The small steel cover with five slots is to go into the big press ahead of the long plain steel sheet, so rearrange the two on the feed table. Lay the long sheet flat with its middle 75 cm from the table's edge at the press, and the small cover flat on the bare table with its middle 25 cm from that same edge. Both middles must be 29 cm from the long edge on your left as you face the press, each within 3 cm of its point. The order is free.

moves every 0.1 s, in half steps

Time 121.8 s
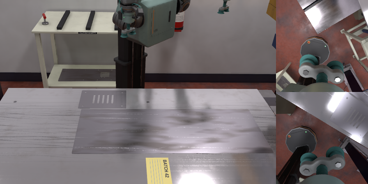C532 R496617556500600500432500427040e517545628 L609607611500600500432500427040e589552688

hold
R505506490500496500500
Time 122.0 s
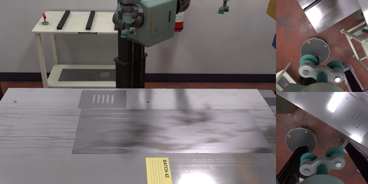C532 R496617556500600500432500427040e517545629 L609607611500600500432500427040e589552688

R514516473500490500500
R528528452500486500500
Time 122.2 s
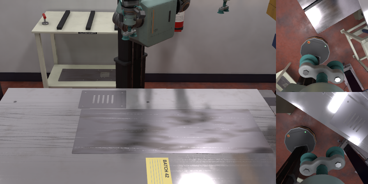C532 R498619552500600500435500424040e517546626 L609607611500600500432500427040e589552688

R537536433500482500500
R542546421500478500500
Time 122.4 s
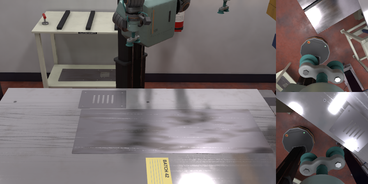C532 R502624544499600501441500419040e518547619 L609607611500600500432500427040e589552688

R545556417498476500500
R543558417498478500500
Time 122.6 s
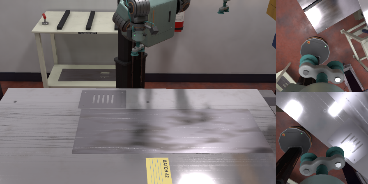C532 R506629537499600501447500415040e519551609 L609607611500600500432500427040e589552688

R541554415498478498500
R541554413498478498500
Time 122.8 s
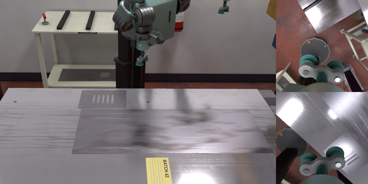C532 R512636526500600501456500410040e519555600 L609607611500600500432500427040e589552688

R541556415498478500500
R543556415498478500500
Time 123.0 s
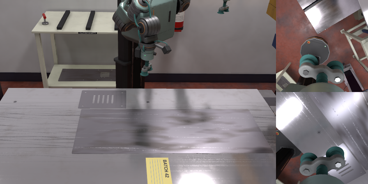C532 R517643516499600501464500407040e519561591 L609607611500600500432500427040e589552688

R547554415498478498500
R547552415498476498500
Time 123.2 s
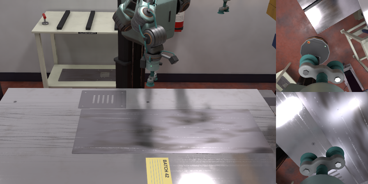C532 R522648507500600501472501404040e518568582 L609607611500600500432500427040e589552688

R545550417498476500500
R545552417498478500500
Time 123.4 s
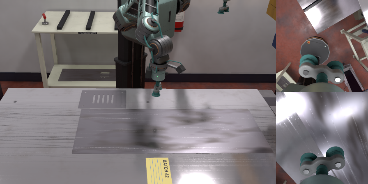C532 R526653500499600501479501402040e516577573 L609607611500600500432500427040e589552688

R545554417498478498500
R538552425498478498500
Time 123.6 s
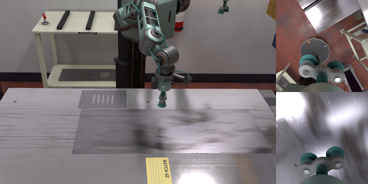C532 R532660489499600501489501401040e513588565 L609607611500600500432500427040e589552688

R531548438498478500500
R524540456498480500500
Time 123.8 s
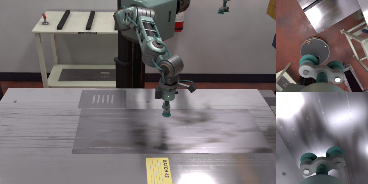C532 R535665483499600501497501400040e511601559 L609607611500600500432500427040e589552688

R518530471498484498500
R511516485498490498500
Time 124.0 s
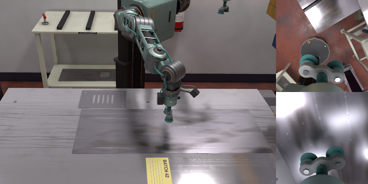C532 R537668480500600501503501400040e510610556 L609607611500600500432500427040e589552688

hold
hold
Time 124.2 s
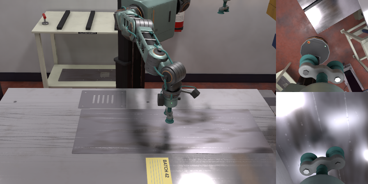C532 R537668480500600501503501400040e509612555 L609607611500600500432500427040e589552688

R500500500
R500500500498500500460
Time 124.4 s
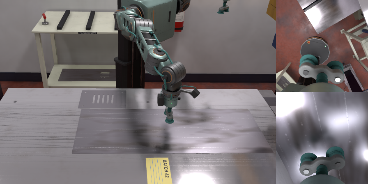C532 R537668480500600500503500400040e509612555 L609607611500600500432500427040e589552688

R500510500
R502524500
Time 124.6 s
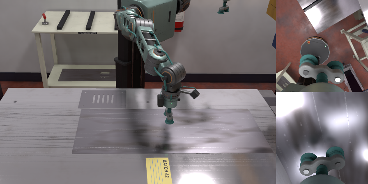C532 R537669480500600500503500400040e510611556 L609607611500600500432500427040e589552688

R502534500
R500538498
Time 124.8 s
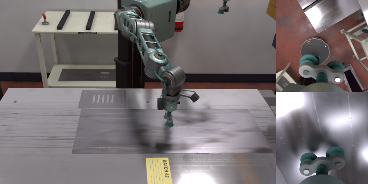C532 R537674480500600500503500400000e510613555 L609607611500600500432500427040e589552688

R498534500
R500524502
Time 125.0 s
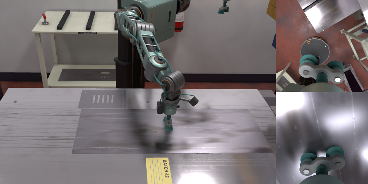C532 R537678480500600500503500400000e510615555 L609607611500600500432500427040e589552688

R502512502
hold
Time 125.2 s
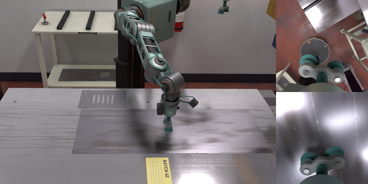C532 R537679480500600500503500400000e511616555 L609607611500600500432500427040e589552688

R500494502
R502486502
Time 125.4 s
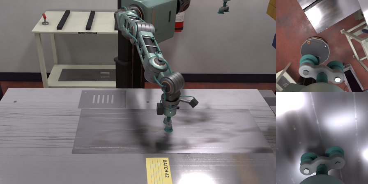C532 R537679480500600500503500400000e511616555 L609607611500600500432500427040e589552688

R502474502
R500462502
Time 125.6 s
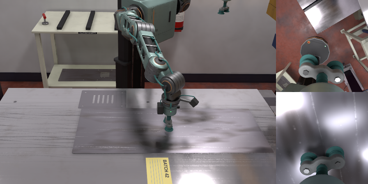C532 R537677480499600501503501400000e511615555 L609607610500600500432500427040e589552688

R500454502
R500448502
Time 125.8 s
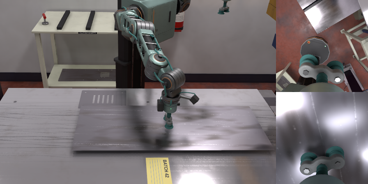C532 R537673480499600501503501400000e510613555 L609607610500600500432500427040e589552688

R502458502
R502476502
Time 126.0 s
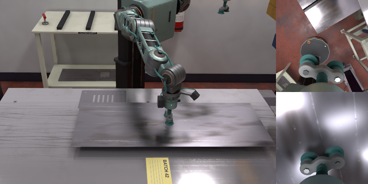C532 R537670480500600501503501400000e510612556 L609607611500600500432500427040e589552688

hold
hold
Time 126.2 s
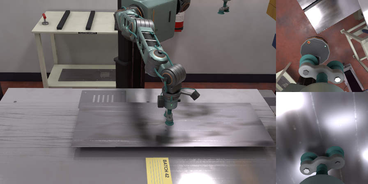C532 R537670480500600501503501400000e510611556 L609607610500600500432500427040e589552688

hold
hold
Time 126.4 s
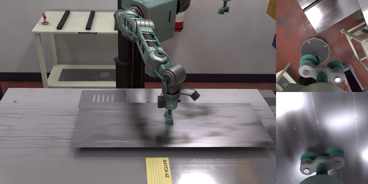C532 R537671480500600501503501400000e510612556 L609607610500600500432500427040e589552688

hold
R500484506
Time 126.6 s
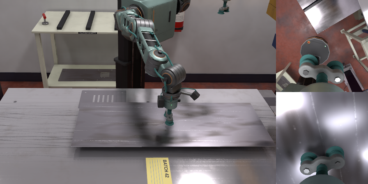C532 R537670480500600501503501400000e510611556 L609607611500600500432500427040e589552688

hold
hold
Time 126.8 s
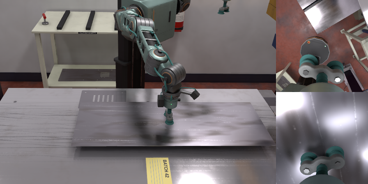C532 R537670480500600501503501400000e510610556 L609607611500600500432500427040e589552688

hold
R482488501
R462488501
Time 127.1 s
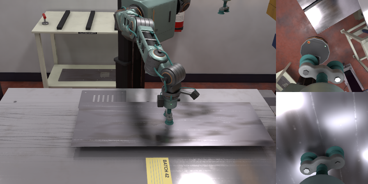C532 R536670480500600501504501400000e509610556 L609607610500600500432500427040e589552688

R438488501496500500500
R420486502e466482497
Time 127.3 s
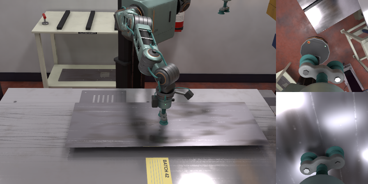C532 R532670480500600500504500400000e507607556 L609607610500600500432500427040e589552688

R401484504e458480499
R391482505e456470502
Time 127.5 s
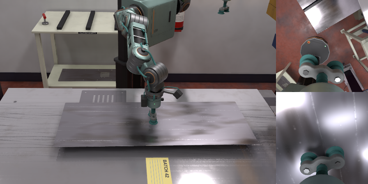C532 R522670480500600499505499400000e502606555 L609607611500600500432500427040e589552688

R391484503e454478500
R396486500e452490498
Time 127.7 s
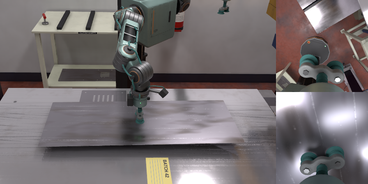C532 R506669480501600500505500400000e497604555 L609607610500600500432500427040e589552688

R398488496e446500498
R398490494e440508497
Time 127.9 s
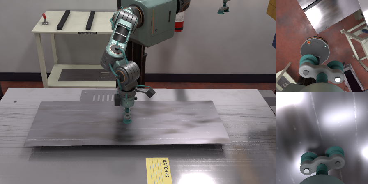C532 R495669479500600500505500400000e490604555 L609607611500600500432500427040e589552688

R394492492e434518497
R392494491498504500500e430524498
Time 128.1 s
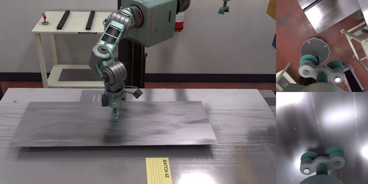C532 R483669478500600500505500400000e483607554 L609607610500600500432500427040e589552688

R396496494e434526501
R414500497e446524504 L500498506
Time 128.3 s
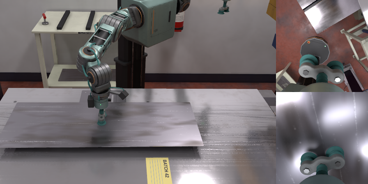C532 R474670477500600500504500400000e475610554 L609607610500600500432500427040e589552688

R440514499e466526499
R468526499e482526499
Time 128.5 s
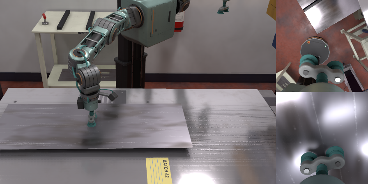C532 R464673477500600500504500400000e470614554 L608607611500600500432500427040e589552688

R490524499e496516498
R502524500500500500530e504508498
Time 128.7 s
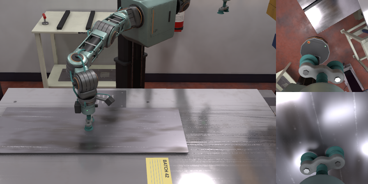C532 R462677477500600500503500400000e469616554 L609607611500600500432500427040e589552688

R504508502e504502498
R502498504
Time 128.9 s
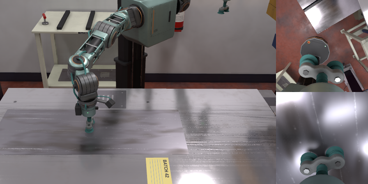C532 R462678477500600501503501400040e470617554 L609607611500600500432500427040e589552688

hold
hold
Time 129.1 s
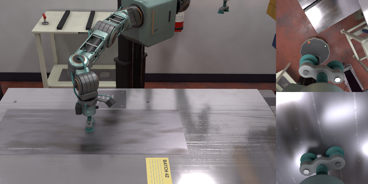C532 R462678477500600500504500400040e470616554 L609607611500600500432500427040e589552688

hold
hold
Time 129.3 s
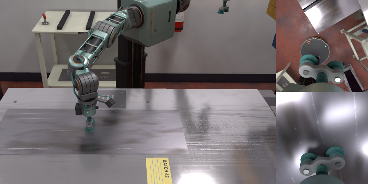C532 R462678477500600500504500400040e470616554 L609607611500600500432500427040e589552688

hold
R500502500
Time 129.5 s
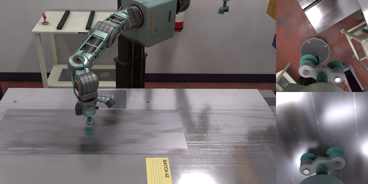C532 R462678477500600500504500400040e470616554 L609607611500600500432500427040e589552688

hold
hold
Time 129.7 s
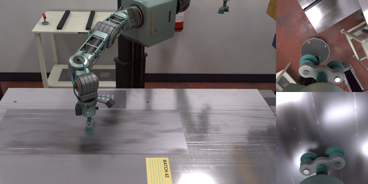C532 R462679477500600500504500400040e470617554 L609607611500600500432500427040e589552688

hold
hold
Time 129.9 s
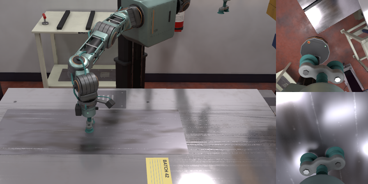C532 R462679476500600500504500400040e470617554 L609607611500600500432500427040e589552688

R500478500498500502500
R496458504
